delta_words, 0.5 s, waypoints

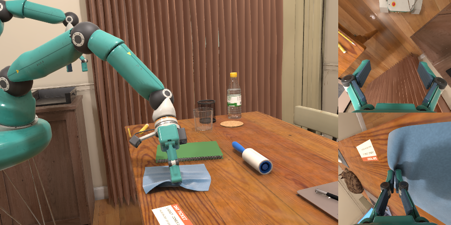R -4 318 708, 12 76 -64, 0 65 76, 2. L -436 74 1418, 0 100 0, -83 0 56, 96. Camera 1094, -1 21 98, 100 7 0

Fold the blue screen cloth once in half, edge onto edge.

R right 1 up 8 away 38 tipnear 18 open 1 L right 0
